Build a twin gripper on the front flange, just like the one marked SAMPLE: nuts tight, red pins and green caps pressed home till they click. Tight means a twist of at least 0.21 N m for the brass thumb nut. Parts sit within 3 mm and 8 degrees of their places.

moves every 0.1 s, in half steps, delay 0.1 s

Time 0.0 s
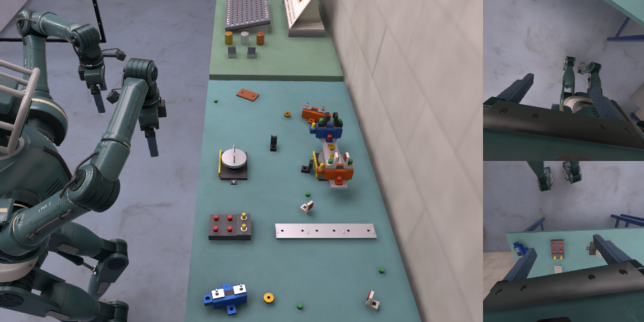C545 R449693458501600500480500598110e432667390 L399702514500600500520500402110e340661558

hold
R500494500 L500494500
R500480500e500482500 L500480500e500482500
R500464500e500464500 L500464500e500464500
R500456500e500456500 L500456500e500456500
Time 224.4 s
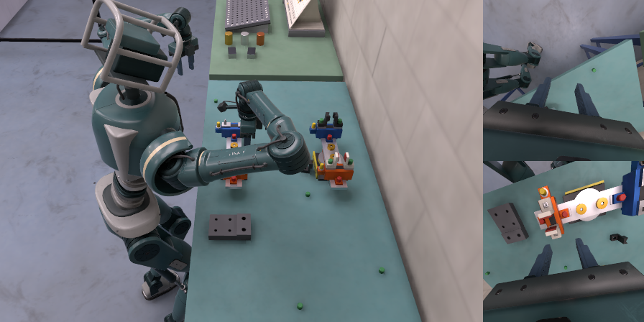C545 R520734499499600500504500600046e539673426 L454727597500600500567500574047e384696609

R610534533500508498500e512524518
R610536533500508498500
R610536533500508498500
R610534533500508498500
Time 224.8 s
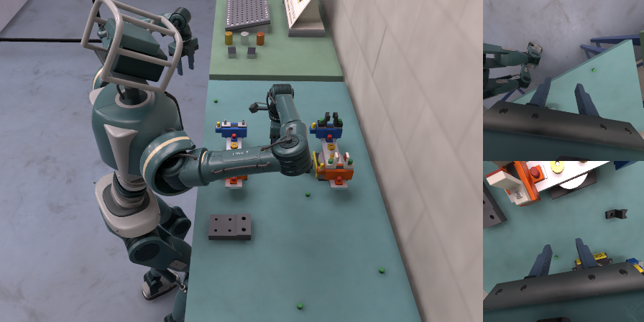C545 R545741506499600500510500599046e542679431 L454727597500600500567500574047e384696609

R610534533500508498500
R606538533500508498500
R598542531502508496500
R572554523502506496500e504528546
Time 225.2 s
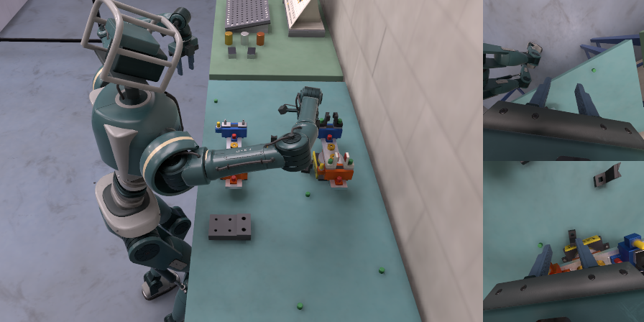C545 R565748512499600500516500599046e543685440 L454727597500600500567500574047e384696609

R542564514500504498500
R520558508
R506542504
R500522500
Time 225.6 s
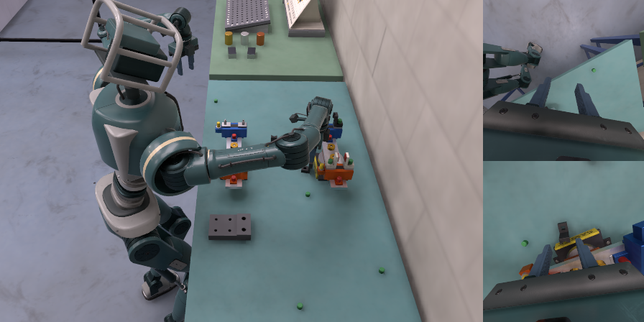C545 R574760515500600500518500598046e544691447 L454727597500600500567500574047e384696609

hold
hold
hold
R500510502
R502520504500502500500
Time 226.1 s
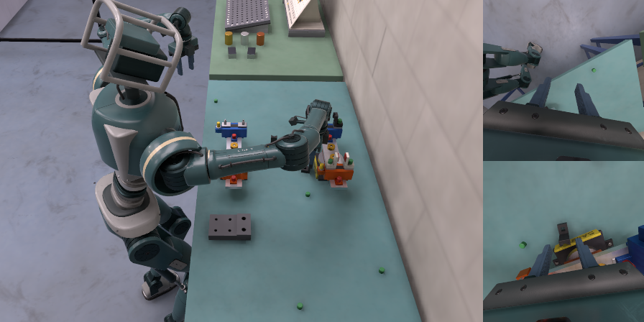C545 R573762515500600500518500598046e544692447 L454727597500600500567500574047e384696609

R502528502500504500500
R500530500
R500528500
R500524500
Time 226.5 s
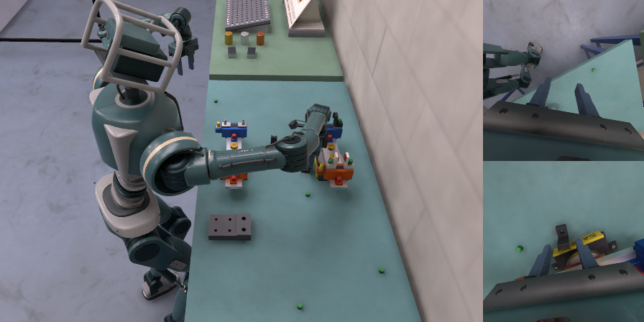C545 R574767516500600500520500598046e544695448 L454727597500600500567500574047e384696609

R500522500
R500518502
R500510500
hold
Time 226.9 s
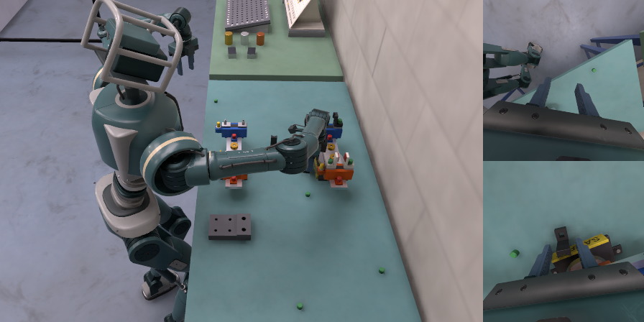C545 R574772516500600500520500598046e544698449 L454727597500600500567500574047e384696609

hold
hold
R500500500500500500460
R500500500500500500460
R500500500500500500460
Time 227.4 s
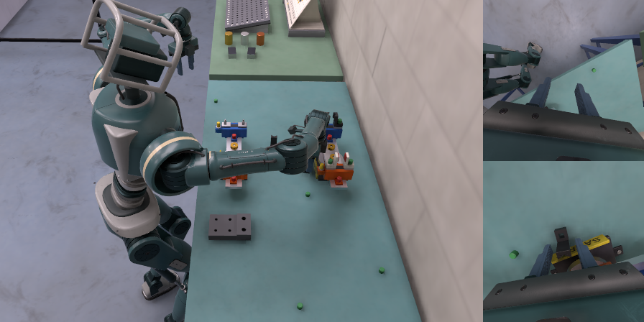C545 R574772516500600500520500598040e544698449 L454727597500600500567500574047e384696609

R500500500500500500464
hold
hold
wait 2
R498484502
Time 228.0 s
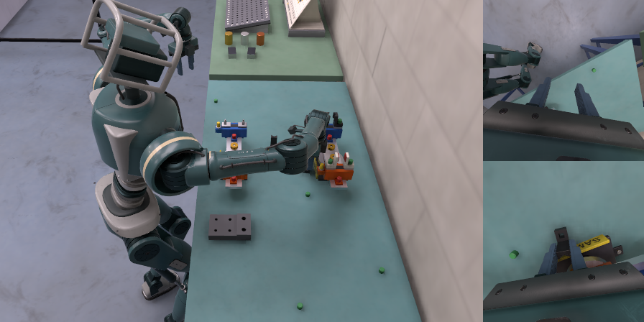C545 R574772516500600500520499598023e544698449 L454727597500600500567500574047e384696609

R494464504500506500500
R482444510500534500500
R464434518500566500500
R446440525498582500500e492452506
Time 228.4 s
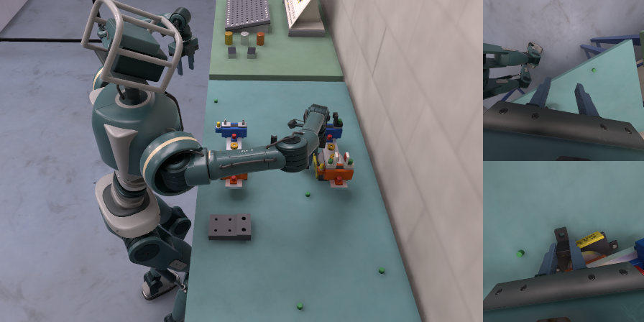C545 R572765517500600501531499595023e544694448 L454727597500600500567500574047e384696609

R434450531498588500500
R428454535500592500500
R428456533500592502500
R428456533500592502500
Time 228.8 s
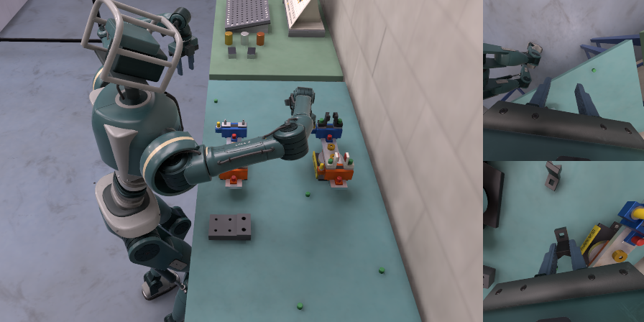C545 R556752524501600500588499548023e542683452 L454727597500600500567500574047e384696609

R428458535500590500500e482456528
R426456535500590500500
R428456535500592500500
R428456535500592500500
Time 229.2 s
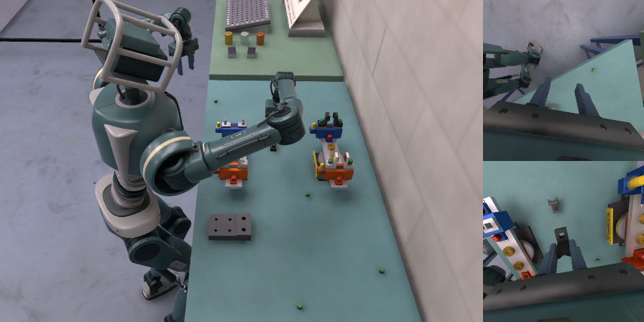C545 R541744530500600500599500490023e538675457 L454727597500600500567500574047e384696609

R428456535500592500500
R428456533500590500500e464452536
R428456535500590502500e458450538
R428458535500590500500
